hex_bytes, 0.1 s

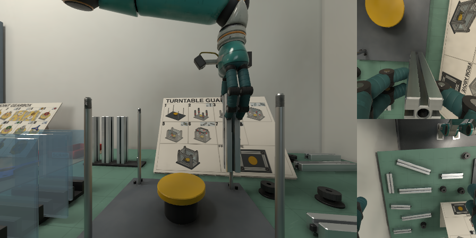R 451 -255 70, 0 100 0, -100 0 10, 126, tips 0 -75 146, 12 74 147, -12 74 147. L 121 -14 272, 2 100 3, 9 -3 100, 16, tips 0 16 144, 12 -17 146, -12 -17 146. Base. Head 6 0. Camera 174, 0 0 100, 100 0 0

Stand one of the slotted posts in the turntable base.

8008008008008008000008008008008008008008008008008007FF821800800800FD3800800800800800800800800800800800800800800
